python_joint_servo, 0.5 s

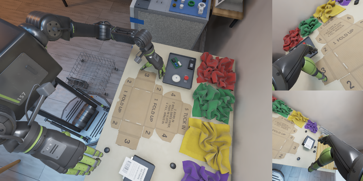R joints 138 31 -111 119 91 -73 87, 420 -71 1164, 0 0 -100, 100 0 0, 96, tips 15 -12 123, 21 106 124, 4 106 125, -13 107 122, -28 104 102. L joints 11 46 5 107 47 -87 19, 447 391 901, -14 -13 -98, -98 -12 16, 96, tips 15 12 123, 21 -106 124, 4 -106 125, -13 -107 122, -28 -104 102. Torso joints 444. Base. Camera 566 8 1615, -19 32 -93, 88 48 -1
right.servo_j([2.414, 0.536, -1.930, 2.085, 1.596, -1.266, 1.514])
right.gripper.move(0.096)
right.move_thumb(0.015, -0.012, 0.123)
right.move_index(0.021, 0.106, 0.124)
right.move_middle(0.004, 0.106, 0.125)
right.move_ring(-0.013, 0.107, 0.122)
right.move_little(-0.028, 0.104, 0.102)
left.servo_j([0.187, 0.809, 0.086, 1.870, 0.828, -1.522, 0.332])
left.gripper.move(0.096)
left.move_thumb(0.015, 0.012, 0.123)
left.move_index(0.021, -0.106, 0.124)
left.move_middle(0.004, -0.106, 0.125)
left.move_ring(-0.013, -0.107, 0.122)
left.move_little(-0.028, -0.104, 0.102)
torso.move(0.444)
base.move(0.000, 0.000, 0.000)

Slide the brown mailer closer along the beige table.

right.servo_j([2.340, 0.520, -1.890, 2.046, 1.554, -1.269, 1.474])
left.servo_j([0.189, 0.809, 0.085, 1.869, 0.829, -1.524, 0.332])
